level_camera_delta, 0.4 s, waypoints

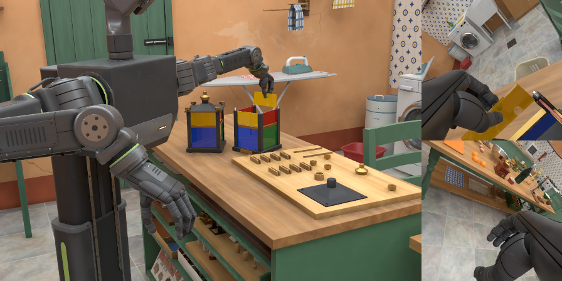R -82 346 723, 0 100 0, 99 0 -17, 40, tips 13 13 104, 18 66 105, 3 66 106, -10 66 102, -23 68 92. L 221 349 1963, -4 100 3, -71 0 -70, 0, tips 13 -33 104, 20 -46 105, 6 -45 105, -9 -36 47, -18 -35 43. Base. Camera 572, -1 26 96, 100 3 0

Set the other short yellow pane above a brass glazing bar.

R500500500500500500501t500500500i500500500m500500500r500501500l500500500 L501507500498499498501t500489496i499505498m499505497r500500500l500500500 B500500500
